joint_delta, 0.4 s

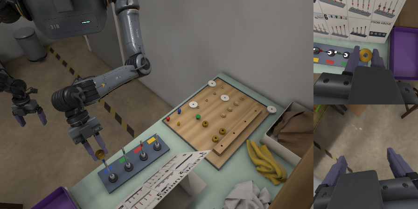R joints 56 72 -93 134 -62 -45 152, 303 -301 831, 25 -5 -97, -18 -98 0, 94. L joints 48 4 -51 83 13 -98 54, 653 41 1013, 58 25 -78, 39 -92 0, 29. Torso joints 433. Base. Camera 996 168 1632, -62 14 -77, 25 97 -2

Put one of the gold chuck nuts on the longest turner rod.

L488502487488505522509471
